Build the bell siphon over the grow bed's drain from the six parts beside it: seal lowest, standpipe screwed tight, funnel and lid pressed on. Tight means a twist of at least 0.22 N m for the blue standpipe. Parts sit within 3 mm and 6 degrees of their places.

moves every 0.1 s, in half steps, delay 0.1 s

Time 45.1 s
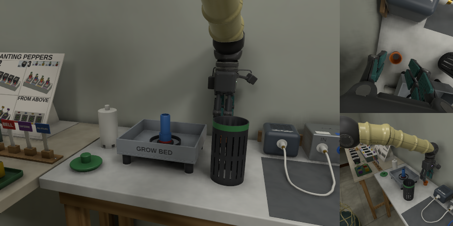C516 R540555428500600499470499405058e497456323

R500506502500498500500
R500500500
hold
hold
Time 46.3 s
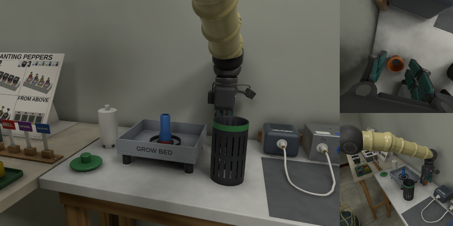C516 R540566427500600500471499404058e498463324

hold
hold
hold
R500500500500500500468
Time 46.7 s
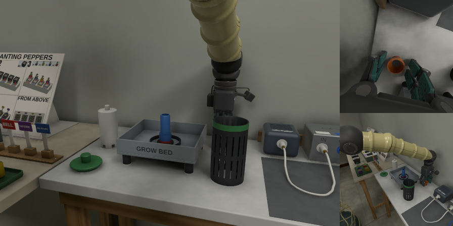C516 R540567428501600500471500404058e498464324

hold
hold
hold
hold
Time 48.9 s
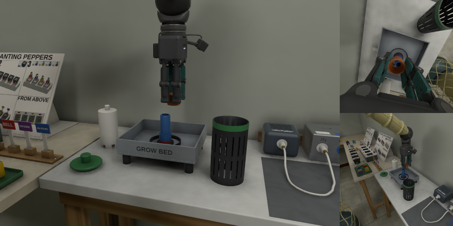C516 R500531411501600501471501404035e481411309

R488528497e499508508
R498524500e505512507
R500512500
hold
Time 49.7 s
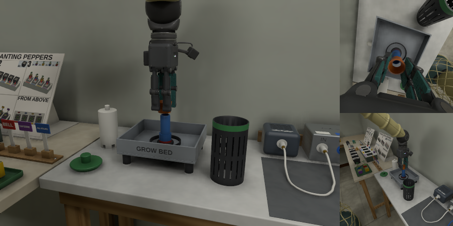C516 R496536409500600500471500404035e480412310

R504504501
R504508503
R502510504
R500510500
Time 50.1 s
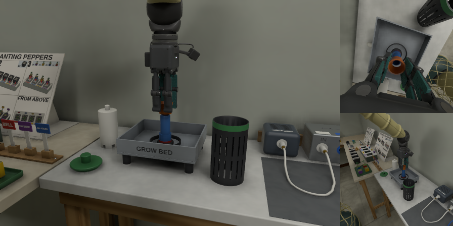C516 R497537410500600500471500404035e480413311

R500510498
R500510498
R500512500
R500512502
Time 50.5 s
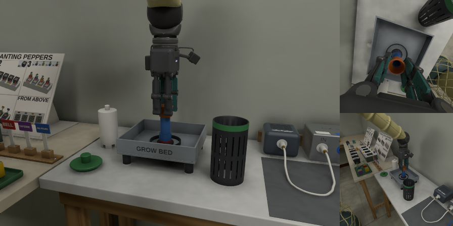C516 R497539410500600500471500404035e480414311

R502510502
R502510502
R500514502
R500516502
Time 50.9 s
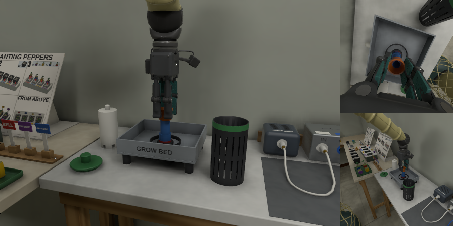C516 R497541410500600500471500404035e480415312

R500502502
hold
hold
hold
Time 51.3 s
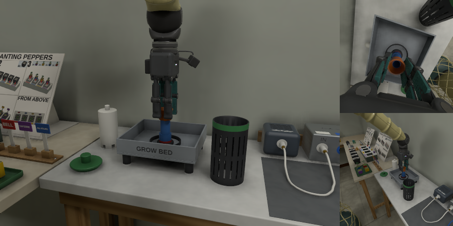C516 R496541410500600500471500404035e480414312

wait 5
R500500500
hold
hold
hold
R500500500500500500515
hold
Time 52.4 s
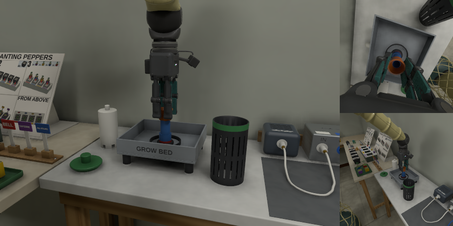C516 R496541410500600500471500404035e480414312

hold
hold
hold
hold
R500476500
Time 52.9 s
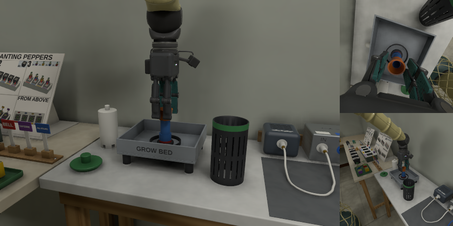C516 R496541410500600500471500404050e480414312

R498452502500500500506
R485444508
R464452515500498500508
R435468528
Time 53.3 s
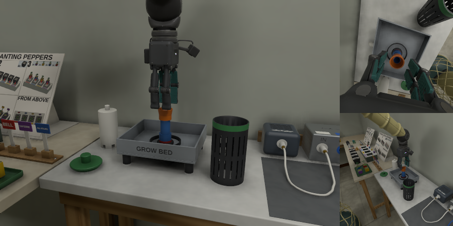C516 R495533410500600501471501404056e478411310

R412484537498498500509e454502522
R402490538
R402490536500498500500e450504522
R403488534500496500500e472510520
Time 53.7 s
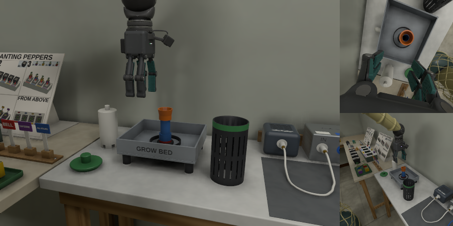C516 R478528417500600500473500404071e468410314

R410490535e492518517
R424504536e496526521
R437522530500498502505e501534522
R462534517e516534516
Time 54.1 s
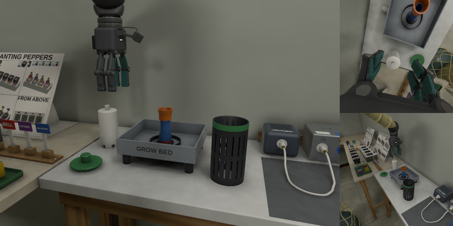C516 R459527425501600500474500403071e463413318

R484536504e517526510
R500522498502500500497e511512505
R500510498e504504501
Re502500500
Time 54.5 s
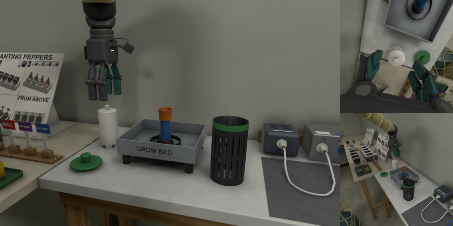C516 R454533427500600500475500403076e465419321

R500500500
hold
hold
hold
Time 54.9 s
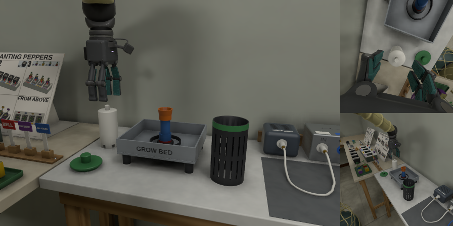C516 R454534427500600500475500403074e466419321

R500500500
hold
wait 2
R502524500
R502548500
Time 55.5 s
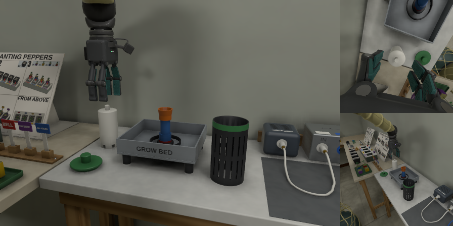C516 R454534427501600500475501403074e466419321

R500564500e512536517
R498562500e528544515
R500548498e525534509
R501526496e511516505
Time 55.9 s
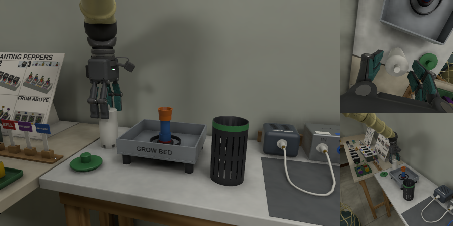C516 R454547427500600500475500403074e469426325

R500508498e502504502
Re500502502
R500500500
R500500500500500502468
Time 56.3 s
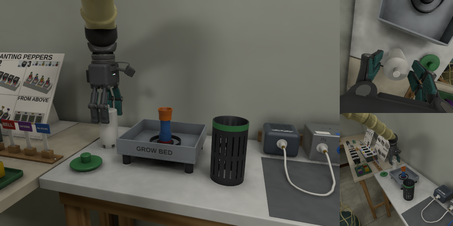C516 R454549427501600500475500403073e470428325

hold
R500500500500500500500
hold
hold
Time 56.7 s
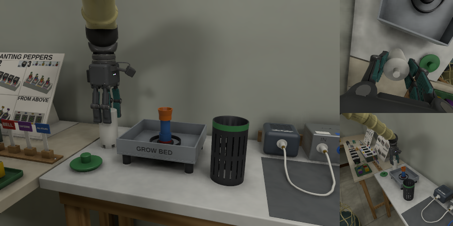C516 R454549427500600500475500403051e470428325

hold
R502480498
R503456496
R515430492
R527414487
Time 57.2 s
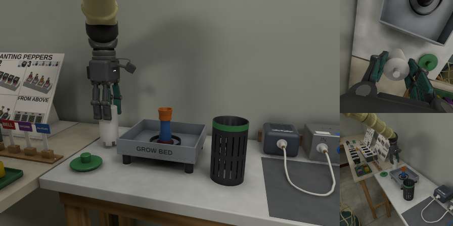C516 R455545426500600500475500403051e470426324

R544412482e527454460
R560418479e537460457
R573430473e541466455
R579440470e543472456
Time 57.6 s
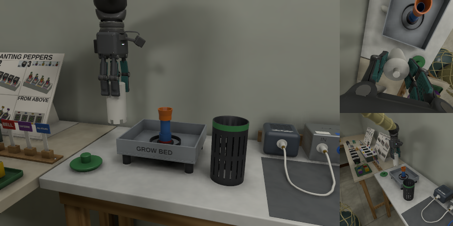C516 R464527423500600501475501403051e475415315

R581440468e543472454
R580442466e541472455
R578448466e537476455
R574454467e535482459
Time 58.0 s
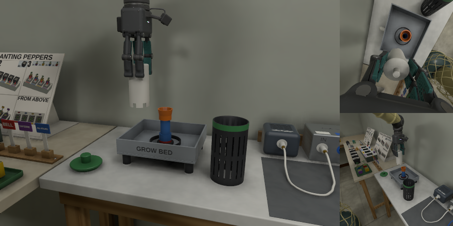C516 R481514416500600501475501403051e485409305

R563478472e531492470
R548500480e526500483
R527522491
R508530497
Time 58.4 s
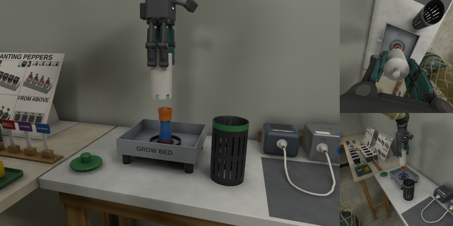C516 R495509410500600500475500403051e492407298

R500522498
R500508500
R502500500
hold
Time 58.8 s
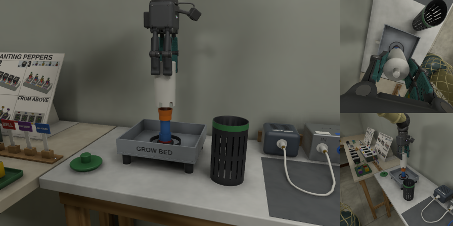C516 R496513409500600500475500403051e493408299

hold
R498498500
hold
hold
R498508498
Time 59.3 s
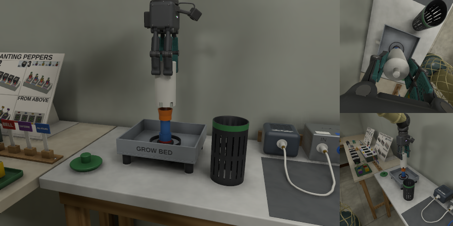C516 R497513409500600500475500403051e493408299

R496518499
R496532500
R498542500
R500552500e510524513
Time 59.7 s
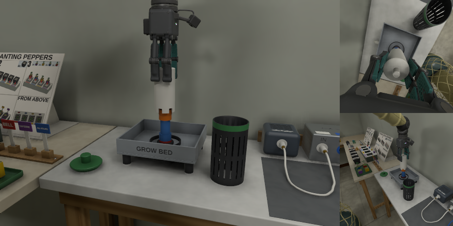C516 R496518409500600500475500403051e493409300

R502560500e512528515
R500564500e508530517
R496558500e504526518
R496544499
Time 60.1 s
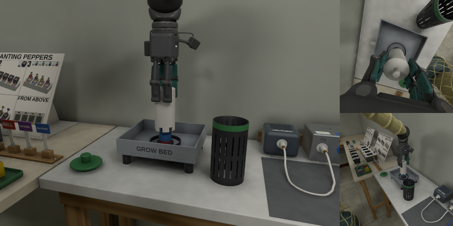C516 R496532410500600500475500403051e495415303

R498528498
R500514500
hold
R500500500
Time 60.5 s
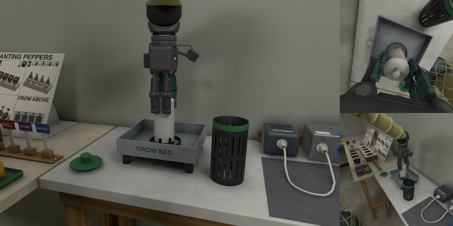C516 R496537409500600500475500403051e495418306

hold
R502498498
hold
hold
hold
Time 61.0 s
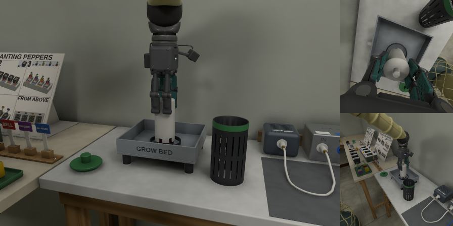C516 R496537409500600500475500403051e495418305

R500500500
R502504502
R502506502
R500508500
R500508498
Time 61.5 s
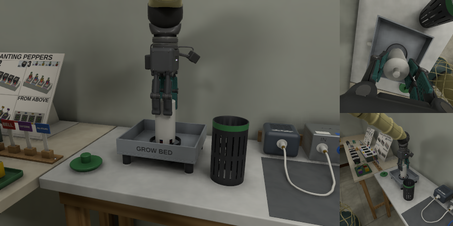C516 R497538410500600500475500403051e495419306

R500508498
R498508500
R498508500
R498510500
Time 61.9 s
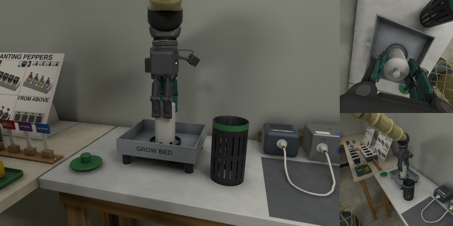C516 R496540409500600500475500403051e495420306

R498514500
R500500500
hold
hold
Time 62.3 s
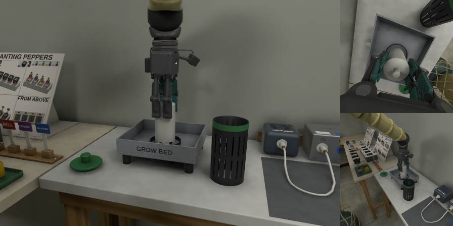C516 R496540409500600500475500403051e495420307

hold
R498500500
hold
R498500500500500500514
hold
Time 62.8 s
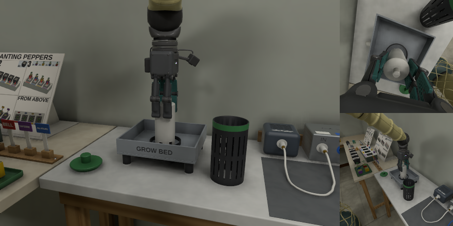C516 R496540409500600500475500403051e495420307

hold
hold
hold
hold
R502478498
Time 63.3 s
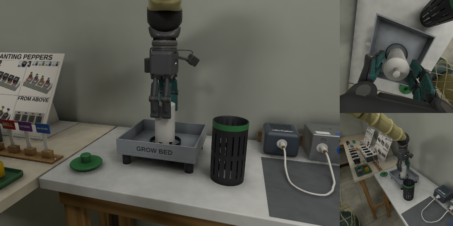C516 R496540409500600500475500403065e495420307

R504456498
R503434496
R507428493500498500506e503468473
R524438481500496500500e516472464
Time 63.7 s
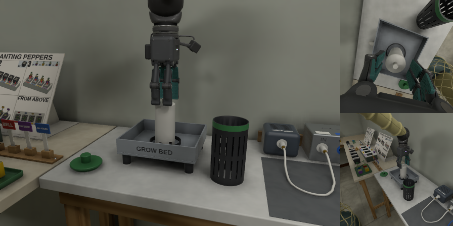C516 R497530409500600501475501403065e494415304

R542458465498494500518e527478458
R556480449498492500500e537484453
R565494442500492500513e544488448
R575502438500492500500e548492446
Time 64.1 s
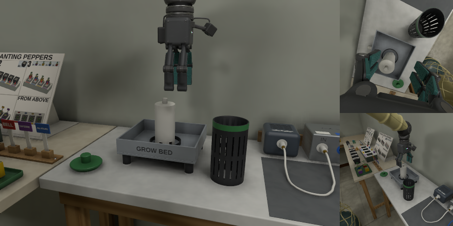C516 R507522400500600500480500402087e499410295

R577506436500492500503e548496446
R577510434498492500500e548500446
R571510437498492500500e544502448
R560522446500492500500e537508459
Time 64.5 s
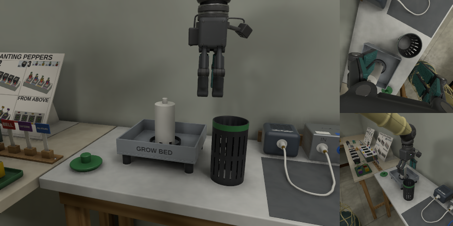C516 R524524387500600500487500401097e510409283

R543536460500494500500e529514474
R521540477e519516494
R507536491500498498500e510514503
R500522498500498498500e503508506
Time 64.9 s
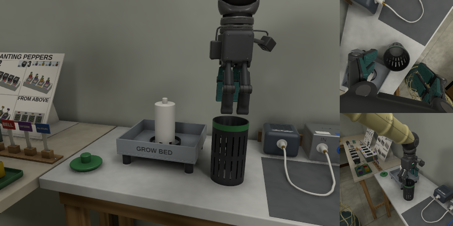C516 R532531379500600500490500400097e517411277

hold
hold
hold
hold
R502518502
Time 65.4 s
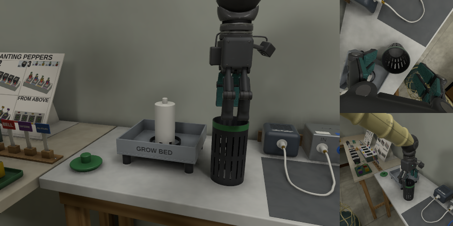C516 R532533379500600500491500400097e517412277

R502536504
R502546502
R500542502
R500530500
